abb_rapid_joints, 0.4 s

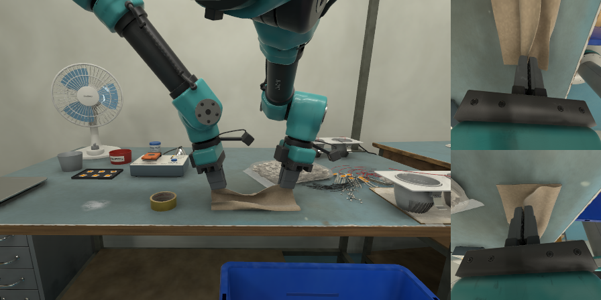R joints -9 68 57 -10 62 60, 790 -117 55, -8 17 -98, -71 -70 -6, 2. L joints -17 55 97 -27 24 -27, 686 27 56, 16 -21 -97, -92 -40 -7, 2. Camera 223 -285 277, 82 52 -23, 53 -85 1
T_ROB_R: MoveAbsJ [-8.9,68.0,56.7,-10.4,62.1,60.0], vmax, fine, tool0;
T_ROB_R: g_MoveTo 1.9;
T_ROB_L: MoveAbsJ [-17.3,55.2,96.7,-26.5,23.8,-27.5], vmax, fine, tool0;
T_ROB_L: g_MoveTo 2.0;

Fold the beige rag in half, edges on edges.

T_ROB_R: MoveAbsJ [-9.4,73.7,46.8,-11.9,70.6,61.2], vmax, fine, tool0;
T_ROB_R: g_MoveTo 0.4;
T_ROB_L: MoveAbsJ [-15.4,57.9,89.6,-13.9,29.5,-40.2], vmax, fine, tool0;
T_ROB_L: g_MoveTo 4.4;
